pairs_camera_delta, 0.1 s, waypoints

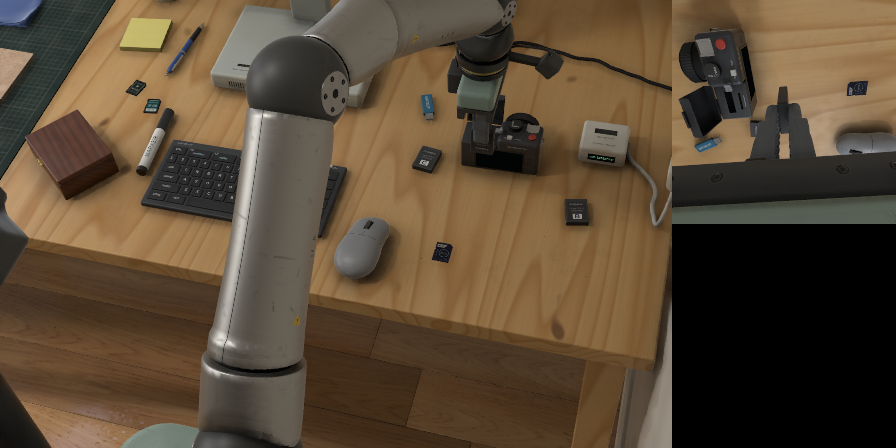R 203 -130 1436, 10 62 78, -29 77 -57, 8. Camera 1934, -10 -62 -78

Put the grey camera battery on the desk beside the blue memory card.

position x=+2 y=+50 z=-27 rotation rx=-0.2 ry=-0.4 rz=-0.3 grip=-8
